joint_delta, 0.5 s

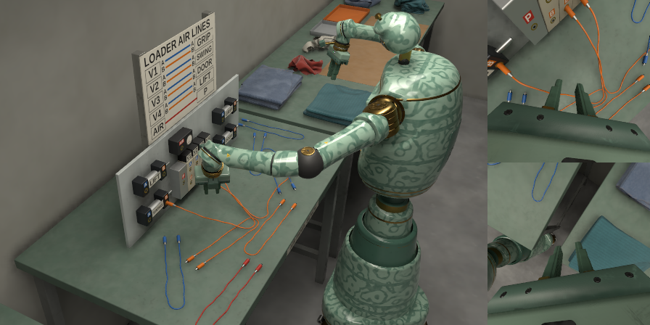R joints 67 77 -49 123 128 -112 35, 400 -336 225, 15 15 -98, 71 -71 0, 26. L joints 78 68 -73 62 131 -92 -38, 520 523 140, 21 -30 -93, -83 -56 0, 26. Torso joints 359. Base. Camera -201 1751 1234, 36 -74 -57, -89 -45 1

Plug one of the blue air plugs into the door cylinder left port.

R499500500500499501499500 L492493501617518360312500 B500500500
